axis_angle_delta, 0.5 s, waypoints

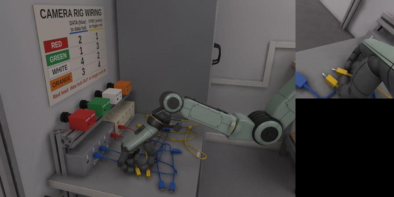R 588 457 4, -9 13 -99, 66 75 4, 9, tips 22 36 128, 23 77 131, 8 52 90, -13 48 80. Camera 197 963 512, 53 -77 -36, -83 -56 0

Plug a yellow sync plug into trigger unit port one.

position: 0.1 -0.1 -0.3; rotation: 0.77 -0.37 -0.51 0.2; gripper: 1.0; thumb: 0.0 0.0 0.0; index: 0.0 0.0 0.0; middle: 0.0 0.0 0.0; ring: 0.0 0.0 0.0
